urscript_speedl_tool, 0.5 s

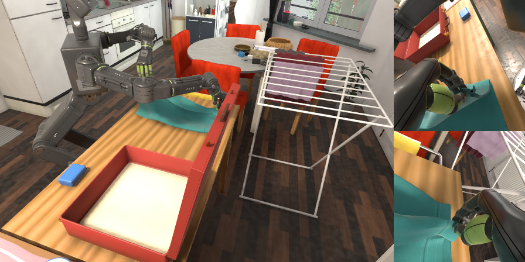R 131 639 1082, 0 100 1, 70 0 72, 0, tips 16 45 122, 21 57 126, 5 53 125, -13 48 122, -28 51 110. L -276 522 1212, 0 100 0, 12 0 99, 0, tips 16 -44 122, 22 -57 126, 5 -56 125, -13 -51 122, -28 -53 109. Base. Camera 724, 2 59 81, 100 -3 0

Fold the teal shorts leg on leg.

speedl(in_tool([-0.004, -0.007, 0.000, 0.00, 0.00, 0.00]), a=5) # right
rq_move(255) # right
set_thumb([0.000, 0.000, 0.000]) # right
set_index([0.000, 0.000, 0.000]) # right
set_middle([0.000, 0.000, 0.000]) # right
set_ring([0.000, 0.000, 0.000]) # right
set_little([0.000, 0.000, 0.000]) # right
speedl(in_tool([0.002, -0.007, 0.001, 0.00, 0.00, 0.00]), a=5) # left
rq_move(255) # left
set_thumb([0.000, 0.000, 0.000]) # left
set_index([0.000, 0.000, 0.000]) # left
set_middle([0.000, 0.000, 0.000]) # left
set_ring([0.000, 0.000, 0.000]) # left
set_little([0.000, 0.000, 0.000]) # left
set_base([0.006, 0.008, 0.000])
